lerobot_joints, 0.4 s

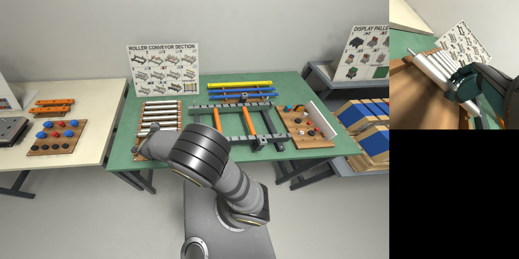R joints -74 27 -18 119 -89 39 136, 412 310 872, 34 0 -94, 94 -1 34, 20, tips 13 23 104, 20 55 105, 6 55 105. Torso joints 505. Base. Camera 11 154 1466, 57 -4 -82, -7 -100 0
{"j1.pos": -73.6, "j2.pos": 26.9, "j3.pos": -17.6, "j4.pos": 118.7, "j5.pos": -88.7, "j6.pos": 38.8, "j7.pos": 136.4, "grip.pos": 25, "thumb_x.pos": 12.6, "thumb_y.pos": 22.6, "thumb_z.pos": 104.2, "index_x.pos": 20.1, "index_y.pos": 55.0, "index_z.pos": 105.1, "middle_x.pos": 5.7, "middle_y.pos": 55.3, "middle_z.pos": 104.9, "t1.pos": 505.2, "forward.pos": 0.0, "left.pos": 0.0, "turn_left.pos": 0.0}

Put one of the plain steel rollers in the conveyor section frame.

{"j1.pos": -74.5, "j2.pos": 15.7, "j3.pos": -16.1, "j4.pos": 121.2, "j5.pos": -67.7, "j6.pos": 56.8, "j7.pos": 127.1, "grip.pos": 6, "thumb_x.pos": 13.7, "thumb_y.pos": 35.4, "thumb_z.pos": 100.7, "index_x.pos": 19.4, "index_y.pos": 49.0, "index_z.pos": 103.7, "middle_x.pos": 5.2, "middle_y.pos": 49.9, "middle_z.pos": 103.0, "t1.pos": 505.2, "forward.pos": 0.0, "left.pos": 0.0, "turn_left.pos": 0.0}
